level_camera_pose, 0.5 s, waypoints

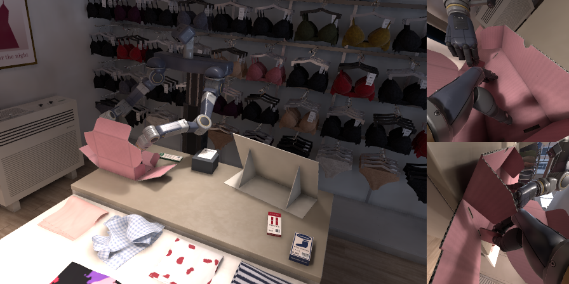R -515 764 1422, -32 63 -71, 91 0 -41, 0, tips 13 38 124, 25 50 125, 5 50 123, -10 43 56, -22 42 51. L -372 804 1392, -7 99 -14, 89 0 -45, 96, tips 15 12 123, 20 -102 125, 4 -106 125, -12 -106 122, -28 -103 103. Base. Camera 820, 3 41 91, 100 -7 0
R371691606468563429591500459000t500500500i500500500m500500500r500500500l500500500 L407701598493599486589500455096t500500500i500500500m500500500r500500500l500500500 B500500500

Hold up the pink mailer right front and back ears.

R372694607468562428591500459000t508528487i495488494m500489494 L408704598498599485589495455086i499512502m503501501l500499499
